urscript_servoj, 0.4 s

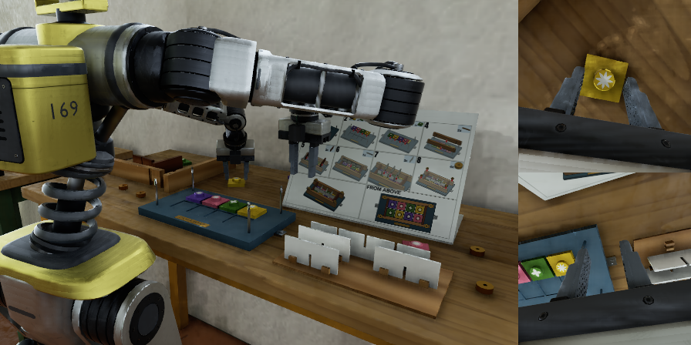R joints 71 61 -73 112 81 -93 59, 408 -272 972, 0 0 -100, -18 -98 0, 36. L joints 79 -7 -107 43 -110 68 -95, 599 5 871, 35 17 -92, 44 -90 0, 48. Torso joints 461. Base. Camera -444 -543 1233, 87 39 -29, 41 -91 0
servoj([1.2400, 1.0700, -1.2824, 1.9471, 1.4199, -1.6255, 1.0294]) # right
rq_move(171) # right
servoj([1.3801, -0.1171, -1.8593, 0.7459, -1.9205, 1.1858, -1.6660]) # left
rq_move(144) # left
set_torso([0.461])
set_base([0.000, 0.000, 0.0000])

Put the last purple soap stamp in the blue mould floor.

servoj([1.2402, 1.0689, -1.2826, 1.9458, 1.4196, -1.6258, 1.0293]) # right
servoj([1.3673, -0.1248, -1.8622, 0.7174, -1.9221, 1.1695, -1.6842]) # left
set_base([0.000, 0.000, 0.0001])
